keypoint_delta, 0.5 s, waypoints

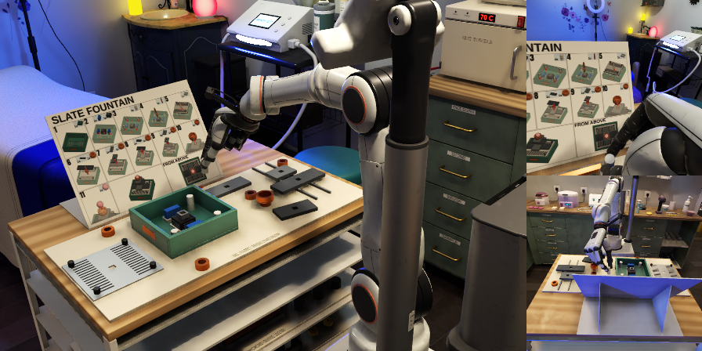R -178 616 1393, -51 86 -2, -10 -4 99, 3, tips 22 49 176, 23 83 178, 9 64 89, -14 61 79, -31 59 72. Base. Camera 740, -2 43 90, 100 5 0

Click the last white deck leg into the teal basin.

R436501404490494509492495501t502514496i502486496m500499500r500500499l501500500 B500500500
